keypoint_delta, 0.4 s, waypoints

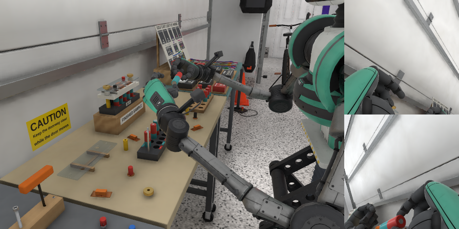R 24 221 889, -24 18 -95, -81 -57 10, 6, tips 15 31 124, 16 60 125, 7 45 63, -10 42 56, -22 41 51. L -12 208 754, 26 0 97, 79 57 -22, 21, tips 15 -22 124, 15 -72 126, 7 -43 74, -10 -41 66, -22 -39 59. Base. Camera 1298, 0 38 92, 100 0 0

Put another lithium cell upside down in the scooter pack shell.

R494508464488455497500463500t503528489i506472487m500500500r500500500l501499501 L500500500504503499497497501t500500500i500500500m500500500r500500500l500500500 B500500500
